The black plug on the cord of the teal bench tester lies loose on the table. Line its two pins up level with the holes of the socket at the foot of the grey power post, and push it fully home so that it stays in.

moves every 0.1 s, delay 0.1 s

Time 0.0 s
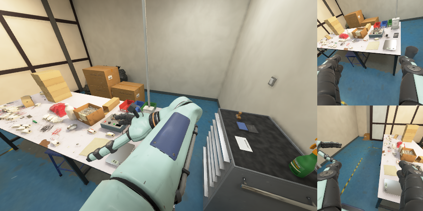C532 R456578319409540508511506599152t500408677i515590678m485590678e481546233 L379612256484549586598521507153t500592677i515409678m485409678e451535148

hold
R499499511t500504500i500497500m500497500
R497498527t500507500i500493500m500493500
R495502543t500510500i500490500m500490500
R494508552t500510500i500490500m500490500e494475554
R493513554t500509499i500490499m500490499e493478559
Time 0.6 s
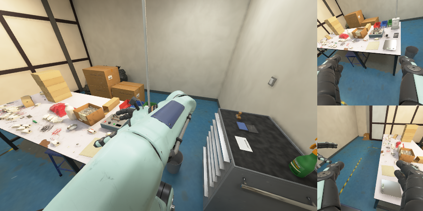C532 R455578332409540507511506599141t500417677i515581679m485581679e481540244 L379612256484549586598521507153t500592677i515409678m485409678e451535148

R493517554t500507499i500490499m500490499e496482559
R493521553t500506500i500490500m500490500e500486557
R494525552t500506500i500490500m500490500e502489556
R494527550t500507500i500489500m500489500e505492555
R494529549t500508500i500489500m500489500e508495553
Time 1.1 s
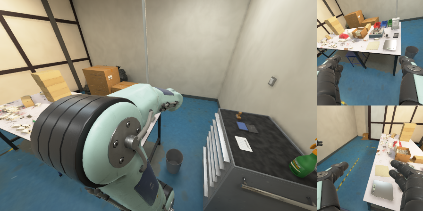C532 R451589360408539507510506599113t500429677i515565678m485565678e481531276 L379612256484549586598521507153t500592677i515409678m485409678e451535148

R494530549t500508500i500489500m500489500e512499552
R494531548t500508500i500489500m500489500e519501550
R493532546499504499500t500508500i500488500m500488500e527502544
R493533544497507499500t500509500i500495500m500495500
R493532542495511499500t500509500i500495500m500495500
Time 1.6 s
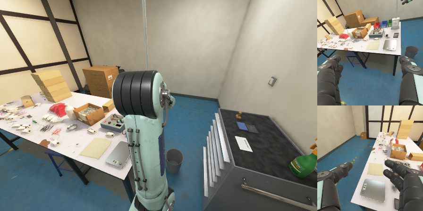C532 R447605385408540508512508599084t500441677i515548678m485548678e492530304 L378612256484549586598521507153t500592677i515409678m485409678e451535148

R493531539493514499500t500509500i500496500m500496500
R493529534492516498500t500504500e515506519
R494527531491517498500t500505500
R494524527490517498500t500505500
R494523525490517498500t500507499i500495499m500495499
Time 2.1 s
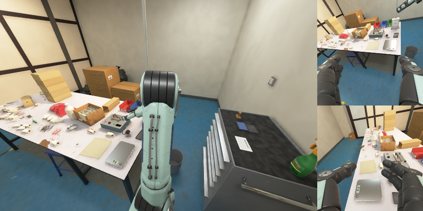C532 R443621405413543523535522591070t500452677i515544678m485544678e502533320 L378612256484549586598521507153t500592677i515409678m485409678e451535148

R494522523490518498500t500501500i500499500m500499500
R495521522490518498500t500501500i500501500m500501500
R495520520490518498500t500499500
R495520520490518498500
R494519518489517498500
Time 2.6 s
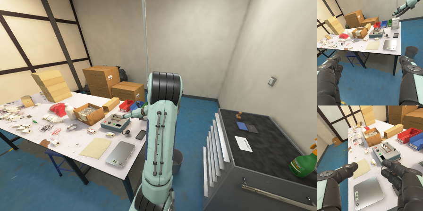C532 R440633417423551538560537571065t500455676i515543678m485543678e505536326 L379612256484549586598521507153t500592677i515409678m485409678e451535148

R494518518489517499500
R494518517490517499500
R494518517490518498500
R494518516489518498500
R494517516489517498500
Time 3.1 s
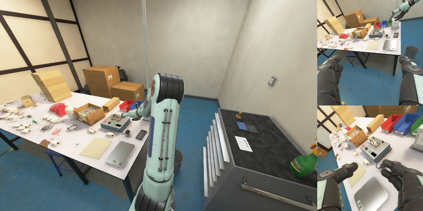C532 R437643427438562548578546542066t500455676i515543678m485543678e508539333 L379612256484549586598521507153t500592677i515409678m485409678e451535148

R495513513492514499500
R497507508496509499500
R498504504497505499500
R499503503497504499500
R498504503497504499500
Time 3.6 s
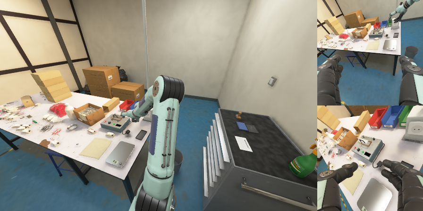C532 R435649432448568551585549521066t500455676i515543678m485543678e510543340 L379612256484549586598521507153t500592677i515409678m485409678e451535148

R498504503498504500500
R498504504498504500500e495502504
R499503504498504500500e490500502
R498502504498504500500e489499500
R499503503497503500500e489500501
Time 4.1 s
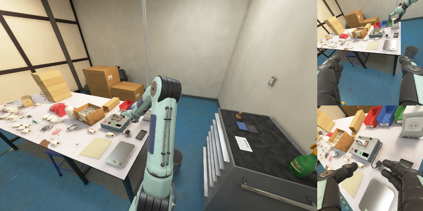C532 R435651433452571552586549513066t500455676i515543678m485543678e508544342 L379612256484549586598521507153t500592677i515409678m485409678e451535148

R499504503497503499500
R499504503498504499500
R498504503498504500500
R499504503497504500500
R499503503497503500500
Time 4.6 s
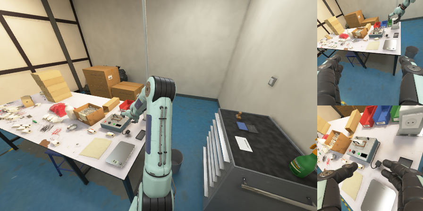C532 R434653435455573552587549505066t500455676i515543678m485543678e503544342 L379612256484549586598521507153t500592677i515409678m485409678e451535148

R498503503498503499500
R498504502498504499500
R498504503498504500500
R498504503497504500500
R499506504497505499500
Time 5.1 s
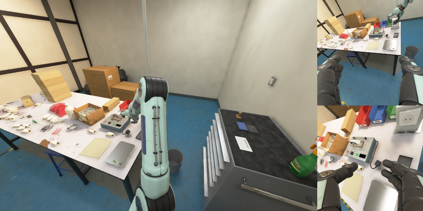C532 R433655437459575551587549498066t500455676i515543678m485543678e496544343 L379612256484549586598521507153t500592677i515409678m485409678e451535148

R496507505496506499500e483503502
R496508505496506500500e482504503
R498508506496507500500e480504503
R495508506495508499500e476505503
R494514509493511499500e465510504
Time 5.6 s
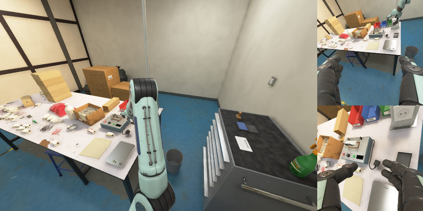C532 R432659439465579549587548485066t500455676i515543678m485543678e486546343 L378612256484549586598521507153t500592677i515409678m485409678e451535148

R491520512491514499500e453515505
R488521512491515499500
R487520511492513499500
R488519507494510499500
R489517504496506499500
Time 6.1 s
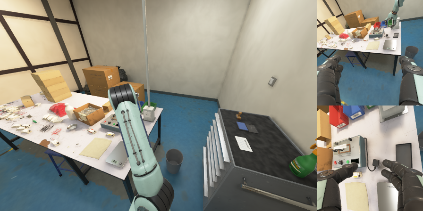C532 R427669445477587543581542458066t500455676i515543678m485543678e465554346 L379612256484549586598521507153t500592677i515409678m485409678e451535148

R493510502
R498503500500501500500
hold
hold
R498511505496499499500
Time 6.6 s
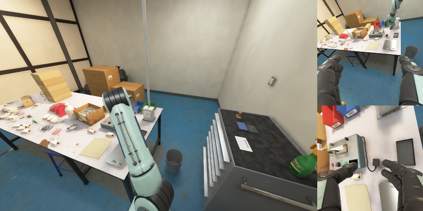C532 R424673445480588542579540454066t500455676i515543678m485543678e458558347 L378612256484549586598521507153t500592677i515409678m485409678e451535148

R496522510492499498500
R495528512487499497500
R495527511485498497500
R496525509484498497500
R497523507484498497500
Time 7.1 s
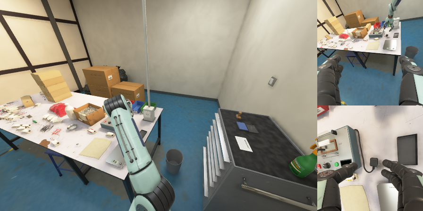C532 R422685450483596523582527449066t500455676i515543678m485543678e452571356 L379612256484549586598521507153t500592677i515409678m485409678e451535148

R497521506484498497500
R498520505485499497500
R498518503487499498500
R497516502489499499500
R498514501490499499500
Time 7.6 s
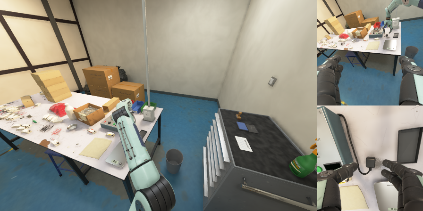C532 R421695451489599497584508446066t500455676i515543678m485543678e450597370 L379612256484549586598521507153t500592677i515409678m485409678e451535148

R498514500492499499500
R498513499494499499500
R499508499496500500500
hold
hold
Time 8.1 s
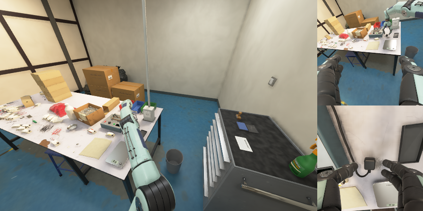C532 R420701451491598485585500447066t500455676i515543678m485543678e454617378 L379612256484549586598521507153t500592677i515409678m485409678e451535148

hold
R498504499t500502500i500498500m500498500
R498509498t500505500i500495500m500495500
R498511498
R499509498t500505500i500495500m500495500
